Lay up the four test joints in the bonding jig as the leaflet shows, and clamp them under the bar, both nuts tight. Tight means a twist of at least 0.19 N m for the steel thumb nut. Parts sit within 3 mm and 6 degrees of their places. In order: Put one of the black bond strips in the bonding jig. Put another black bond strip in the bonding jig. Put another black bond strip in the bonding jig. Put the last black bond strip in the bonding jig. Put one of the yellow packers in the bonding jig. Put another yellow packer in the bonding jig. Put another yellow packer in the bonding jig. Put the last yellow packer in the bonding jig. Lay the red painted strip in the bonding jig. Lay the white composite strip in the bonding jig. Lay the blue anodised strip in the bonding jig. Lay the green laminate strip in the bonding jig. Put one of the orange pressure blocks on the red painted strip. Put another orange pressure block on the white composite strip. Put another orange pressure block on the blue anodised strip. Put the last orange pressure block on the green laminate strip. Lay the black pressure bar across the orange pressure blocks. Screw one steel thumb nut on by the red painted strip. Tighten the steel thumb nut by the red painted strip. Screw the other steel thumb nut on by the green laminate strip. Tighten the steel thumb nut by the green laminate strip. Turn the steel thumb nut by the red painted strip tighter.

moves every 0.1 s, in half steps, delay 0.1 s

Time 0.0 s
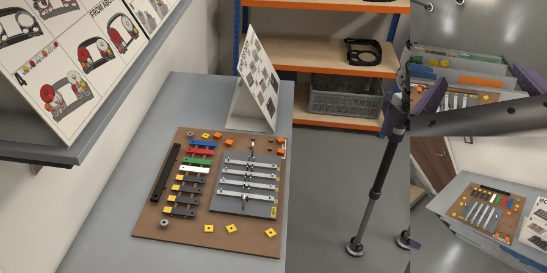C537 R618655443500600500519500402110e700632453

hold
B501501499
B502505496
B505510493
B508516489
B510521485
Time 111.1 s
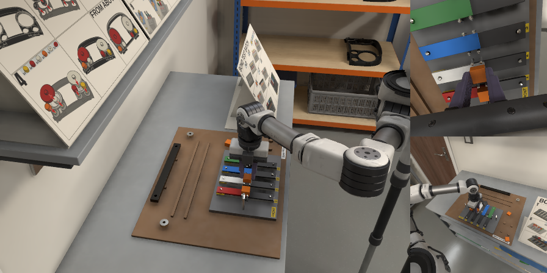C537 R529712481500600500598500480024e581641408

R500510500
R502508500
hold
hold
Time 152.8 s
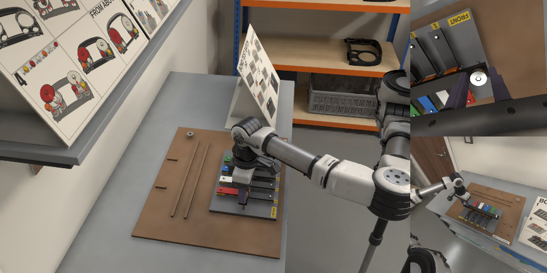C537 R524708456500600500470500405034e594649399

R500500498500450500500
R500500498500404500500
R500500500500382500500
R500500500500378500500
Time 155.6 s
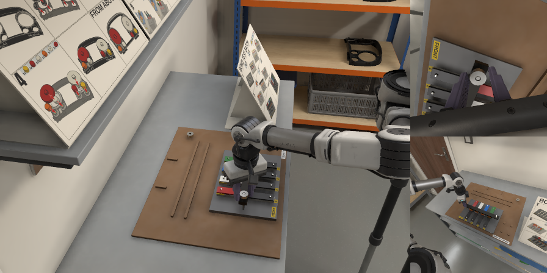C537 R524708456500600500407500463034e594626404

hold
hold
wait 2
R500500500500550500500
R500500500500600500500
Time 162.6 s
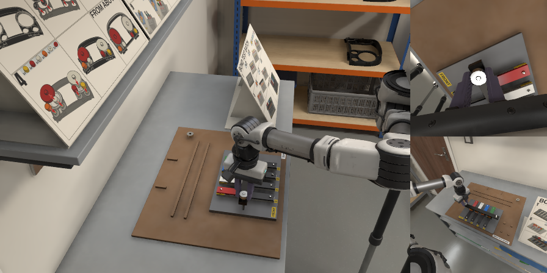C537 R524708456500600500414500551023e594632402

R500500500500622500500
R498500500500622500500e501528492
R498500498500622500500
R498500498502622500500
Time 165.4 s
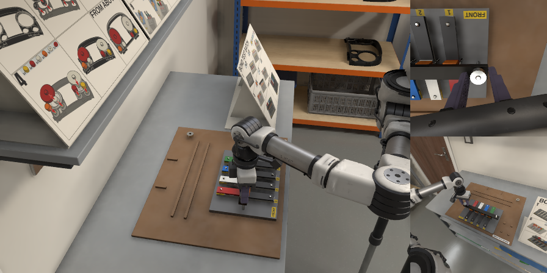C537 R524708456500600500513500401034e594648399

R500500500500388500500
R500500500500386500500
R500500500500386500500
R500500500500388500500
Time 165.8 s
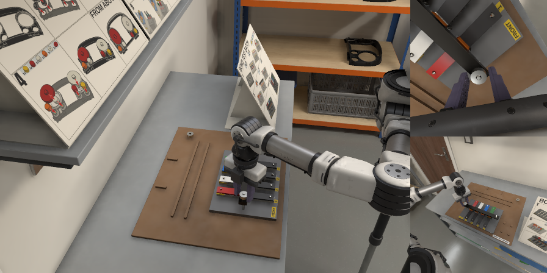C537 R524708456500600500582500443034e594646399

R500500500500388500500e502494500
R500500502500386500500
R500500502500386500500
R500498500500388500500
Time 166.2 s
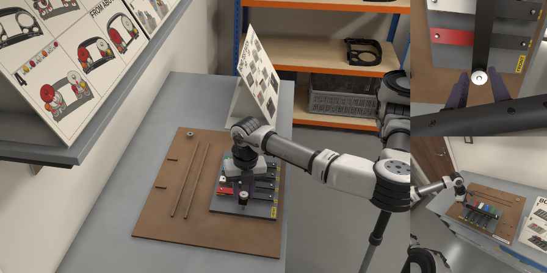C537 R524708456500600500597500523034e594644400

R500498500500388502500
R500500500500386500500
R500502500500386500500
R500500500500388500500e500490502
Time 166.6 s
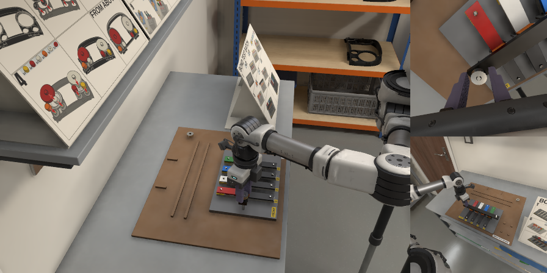C537 R524708456500600500548500588034e594640400

R500500500500388500500
R500500500500386500500
R500500500500386500500
R502500502500388500500
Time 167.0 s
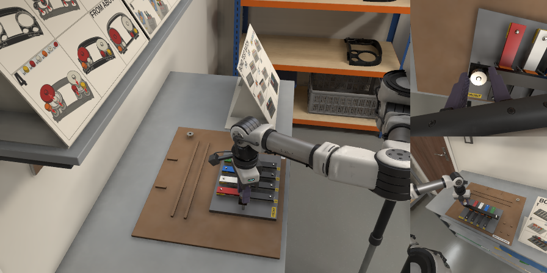C537 R524708456500600500468500595034e594637401

R500500500500388500500
R500500500500394500479
R500500498500434500500
R500500500500476500500
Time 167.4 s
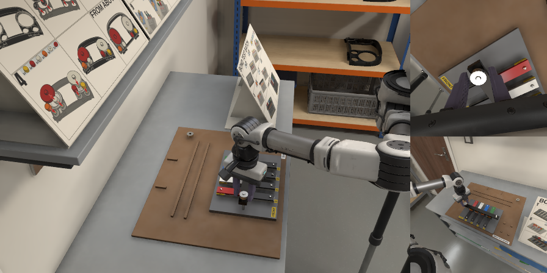C537 R524708456500600500411500545034e595632402

hold
hold
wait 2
R500500500500548500500
R500500500500594500500e500522494
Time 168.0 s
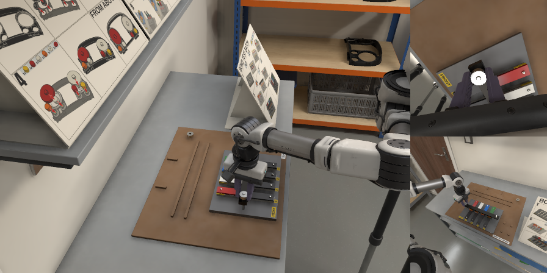C537 R524708456500600500409500541023e595632402

R500500500500612500500
R500500500500612500500
R500500500500612500500
R500500500500612500500
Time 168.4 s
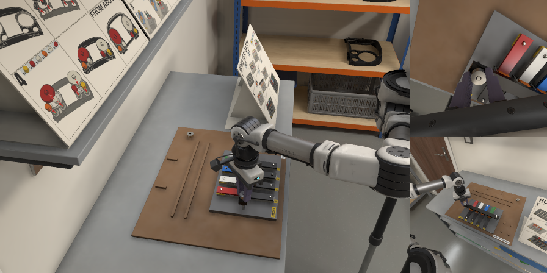C537 R524708456500600500461500592023e595636401

R500500500500614500500
R500502500500614500500
R502502500500614500500
R502500498500612500500
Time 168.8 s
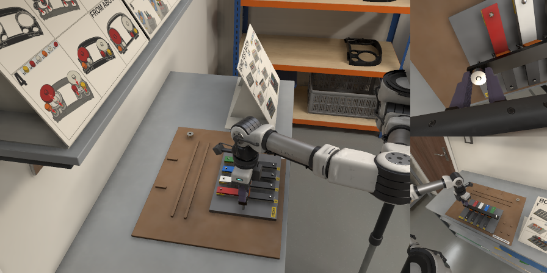C537 R524708456500600500543500590023e594640400

R502500498500612500500
R502500498500614500500e502522496
R500500498500614500500
R500500498500612500500
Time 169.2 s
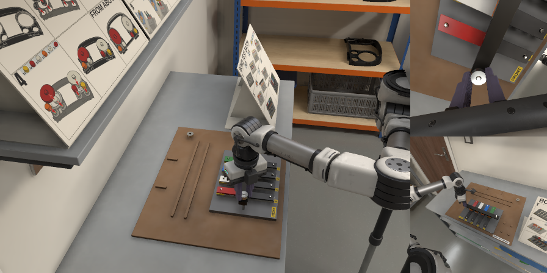C537 R524708456500600500596500529023e595643400

R500500498500612500500
R500500498500614500500
R500500498500614500500
R498500500500612500500
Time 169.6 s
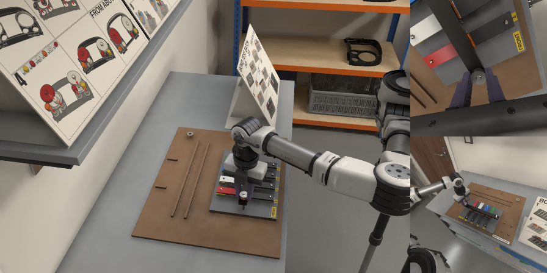C537 R524708456500600500586500448023e595646399

R498500500500612500500
R498500500500614502500
R500500498500614502500
R500498498500606500515
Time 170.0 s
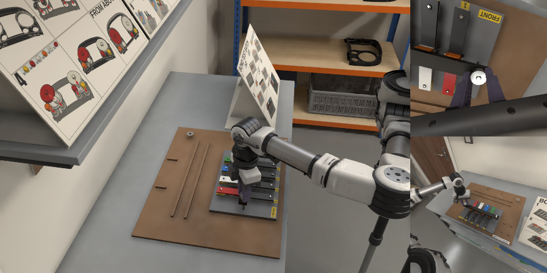C537 R524709456500600500520500402023e594648399

R500498498498566500510
R500498500500524500500
R500498500500504500500
hold
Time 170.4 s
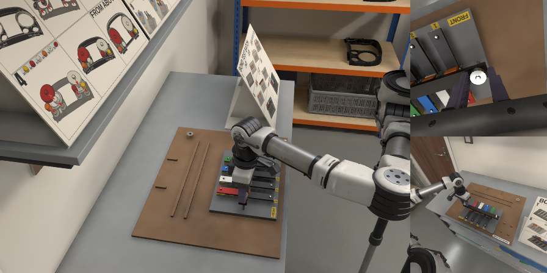C537 R524708456500600500469500405038e594649399

hold
hold
hold
hold
R500486500500500500505
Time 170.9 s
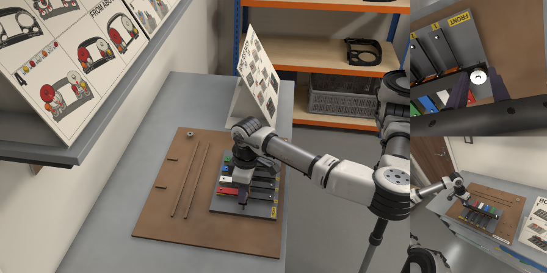C537 R524708456500600500469500405033e594649399

R498472504
R494470519500496500500
R485476539500490500500
R475482562500470500500
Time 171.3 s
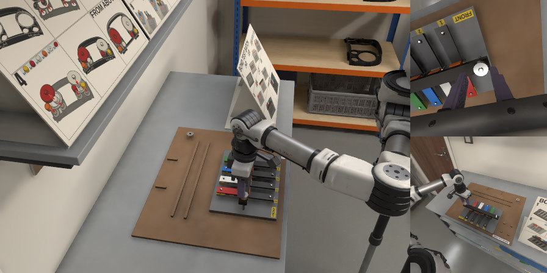C537 R523703459500600500471500404038e593646400

R466488577500446500500
R464494577500428500500
R468498571500420500500
R467496567500416500500
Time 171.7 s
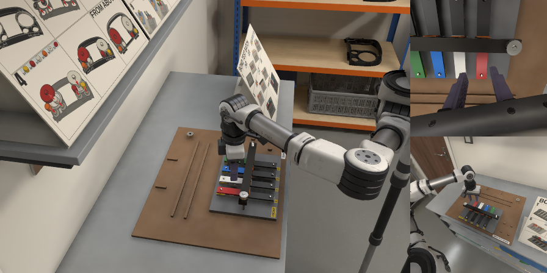C537 R516701474500600500513500401038e580643408

R465494567500414500500
R467496567500416502500
R472496569500416502500e452496550
R472494571502416500500e454494552
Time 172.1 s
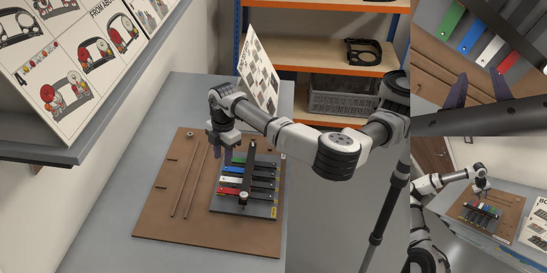C537 R509700488500600499568500427038e569640418

R470494571502416500500e456490556
R470496569500416502500
R471500567500416502500
R473502566500416500500
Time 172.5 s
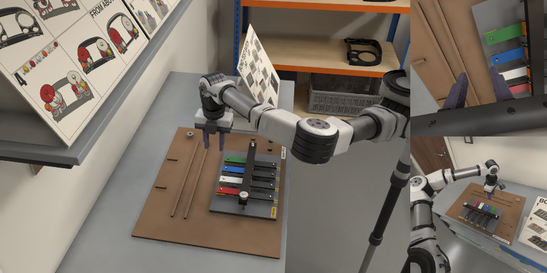C537 R503699503500600500598500481038e559638430

R473504566500416500500
R473506566500416502500
R473506564500416502500
R473506562500414500500
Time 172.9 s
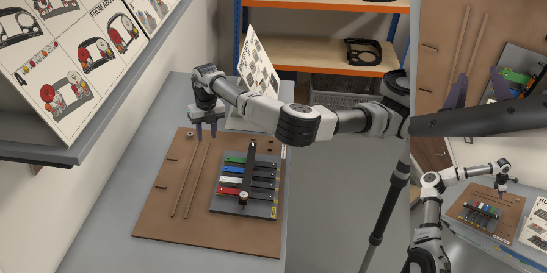C537 R497700518500600500591500542038e552636444

R471504565500416500500
R467508567500416502500
R466512569500416502500
R465518567500416502500
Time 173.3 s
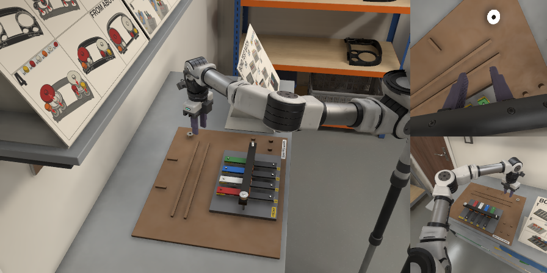C537 R490702532500600500549500587038e546636459

R467524567500420502500
R470536569500438500500
R473548566500458500500
R480550546500478502500
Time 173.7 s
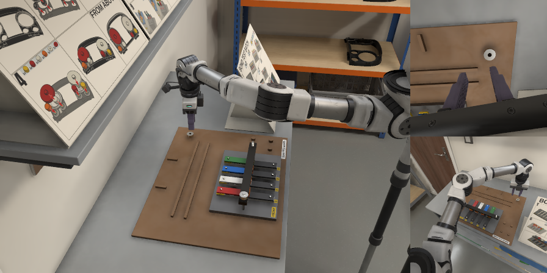C537 R484708546501600500500500600038e543640476

R488542521
R495524506
hold
hold
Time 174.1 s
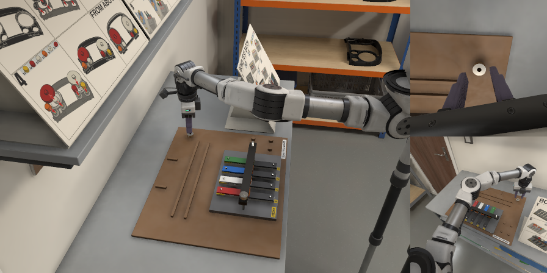C537 R481715551500600500493500600038e542646485

R500500498
hold
hold
R502518500
R504536500
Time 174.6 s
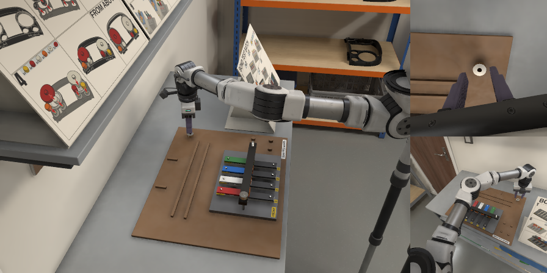C537 R481715551500600500493500600038e542646484

R504540502
R504530502
R502518502
R500512500
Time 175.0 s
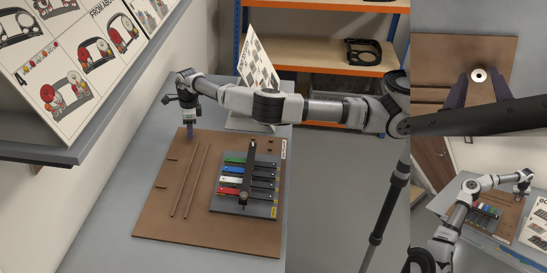C537 R482722551500600500494500600038e542649484

hold
hold
R500500500500500500477
hold
hold
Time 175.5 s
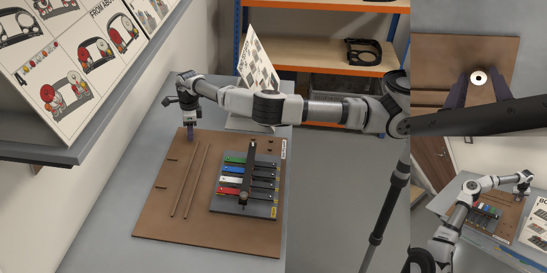C537 R482724551500600500494500600038e542650484

hold
hold
hold
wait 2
R500480500
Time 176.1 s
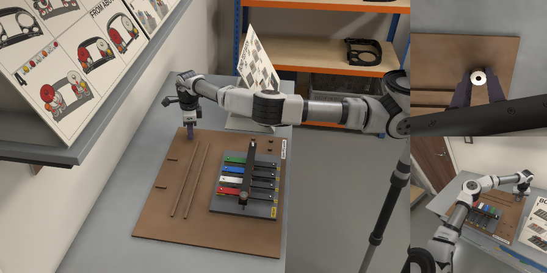C537 R482724551500600500494500600024e542650484

R502458500
R512434495500496500500
R525422488500488500500
R542424476500470498500
